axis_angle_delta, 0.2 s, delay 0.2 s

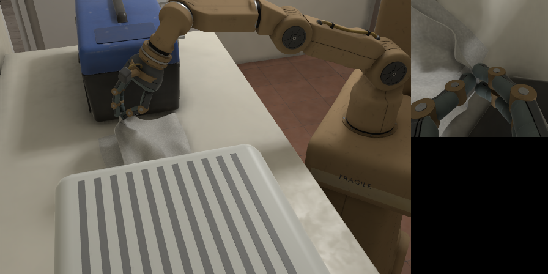R 401 -428 73, 36 -42 -83, 1 -89 46, 0, tips 0 -10 123, 10 1 124, -10 2 123. Camera 963 106 567, -69 -41 -60, -50 86 -2

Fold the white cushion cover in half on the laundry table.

position: 1.4 0.2 -2.9; rotation: -0.95 0.08 -0.29 0.1; thumb: 0.0 1.1 -0.5; index: 0.0 -0.9 -0.4; middle: 0.0 -0.6 -0.3
